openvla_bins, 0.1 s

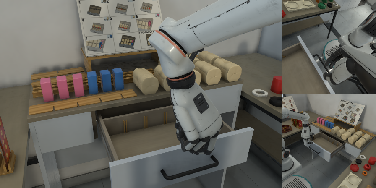R 131 120 668, -16 61 78, 69 64 -35, 25, tips 21 43 177, 33 90 178, 9 90 178, -14 57 94, -30 55 85. Base. Camera 583, -1 -90 -44

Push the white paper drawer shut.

134 134 126 130 137 140 48 128 128 128 128 128 128 128 128 128 128 128 128 128 128 128 128 128 128
